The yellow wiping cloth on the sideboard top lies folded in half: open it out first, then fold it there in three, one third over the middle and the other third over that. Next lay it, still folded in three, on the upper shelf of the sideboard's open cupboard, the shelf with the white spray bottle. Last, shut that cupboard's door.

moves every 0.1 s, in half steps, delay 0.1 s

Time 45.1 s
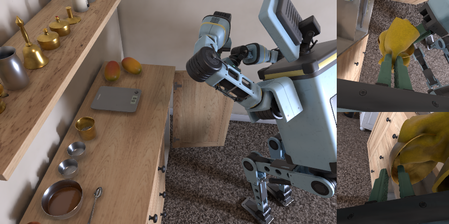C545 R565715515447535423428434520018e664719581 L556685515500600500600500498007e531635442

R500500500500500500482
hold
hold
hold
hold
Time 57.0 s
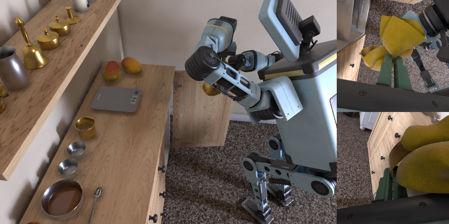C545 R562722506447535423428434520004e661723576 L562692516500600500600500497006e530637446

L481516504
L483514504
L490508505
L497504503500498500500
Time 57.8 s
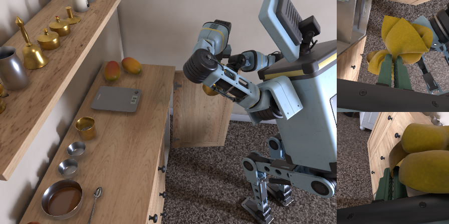C545 R562722506447535423428434520004e661723576 L558696517500600500600500498006e529639446

hold
L504496506
L510492512
L511492515
L512492513
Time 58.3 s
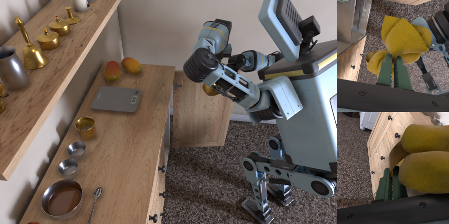C545 R562722506447535423428434520004e661723576 L559695519500600500600500498006e529639447

L510492512
L512492513e502500516
L512494513
L512494513
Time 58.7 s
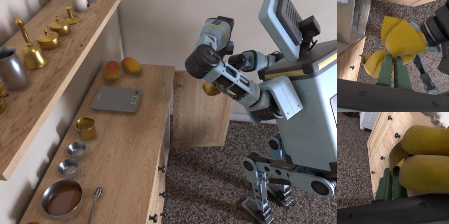C545 R562722506447535423428434520004e661723576 L562693521500600500600500498006e531638451

L512492513
L510492512e501504515
L507494509e495512513
L502496507e496510511
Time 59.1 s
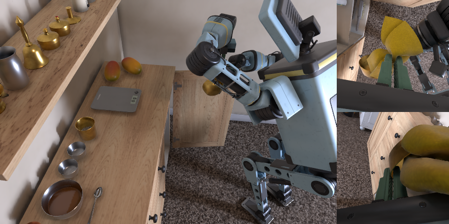C545 R562722506447535423428434520004e661723576 L564692524500600500600500498006e531638455

L499494508e499504508
L499492508
L499492508
L499492508
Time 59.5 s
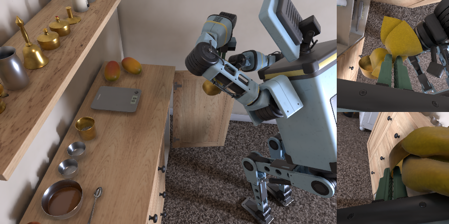C545 R562722507446534423428434521004e661723576 L564691526500600499600500498006e531639456

L500492511502500501500
L500492511
hold
hold
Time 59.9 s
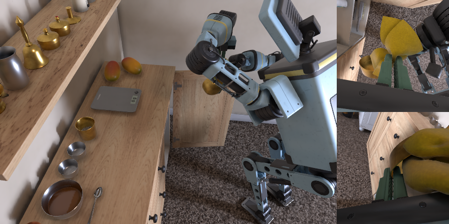C545 R562722507446534423428434521004e661723576 L564690527500600499600500498006e532638458

hold
L503496499
L502496494
L503498486
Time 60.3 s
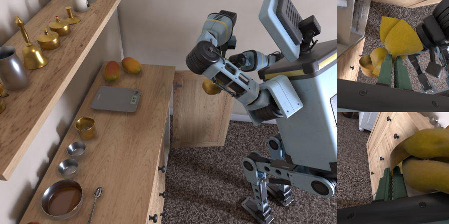C545 R562722507446534423428434521004e661723576 L564690526500600499600500498006e532638457

L503500480
L505502476
L507504475
L507504475
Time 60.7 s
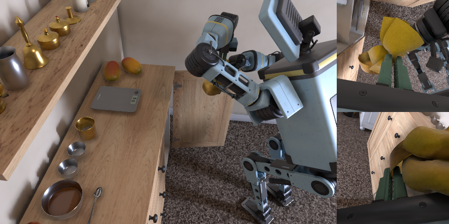C545 R562722506447535423428434520004e661723576 L565690522500600500600500498006e530638453

L507506477
L507506477
L507508477
L509508478
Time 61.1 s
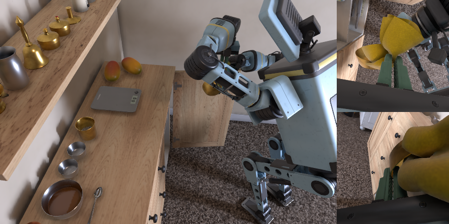C545 R562722506447535423428434520004e661723576 L567692516500600500600500498006e530639449

L510508478
L512510479
L510510478
L506508483
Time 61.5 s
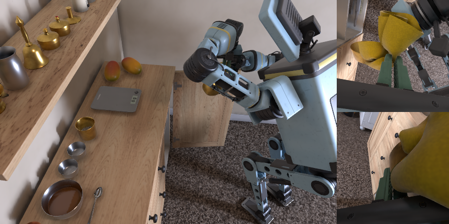C545 R562722506447535423428434520004e661723576 L569694512500600500600500498006e529639447

L504506489
hold
hold
hold
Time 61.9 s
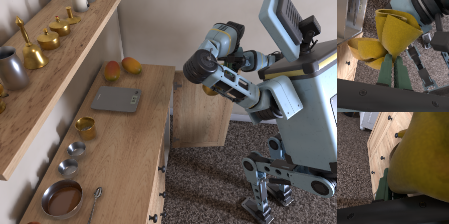C545 R562722506447535423428434520004e661723576 L570695510500600500600500498006e529639445

hold
L500500500500500500540
L500500500500500500540
L500500500500500500540
L500500500500500500527
